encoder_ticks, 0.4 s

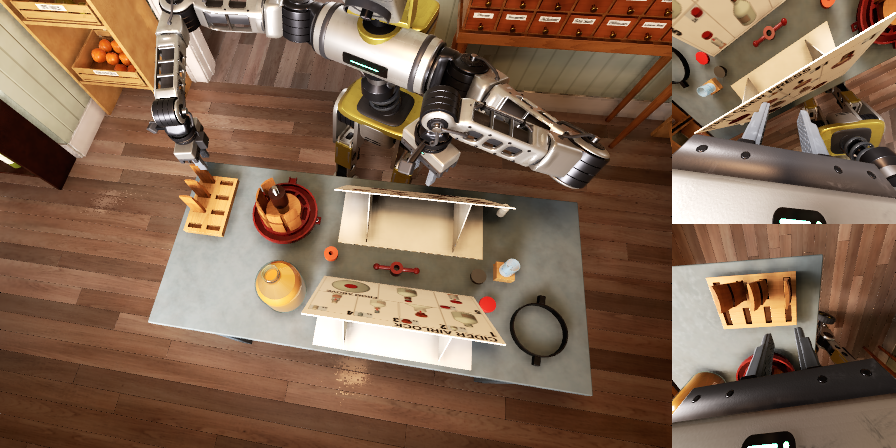R joints 106 66 -112 102 -85 81 -87, 431 -345 1012, 0 1 -100, -86 -50 0, 30. L joints 108 65 -71 131 120 -111 51, 280 235 1182, 0 1 -100, -38 -93 -1, 40. Torso joints 477. Base. Camera 716 323 1922, -30 -24 -92, -50 86 -7
3254,2803,774,3203,1082,2975,1062,30,3273,2785,1241,3538,3415,790,2625,40,477,0,0,2048

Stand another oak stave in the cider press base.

3191,2823,761,3115,1058,2915,1062,30,3273,2786,1241,3538,3414,789,2624,40,477,0,0,2048
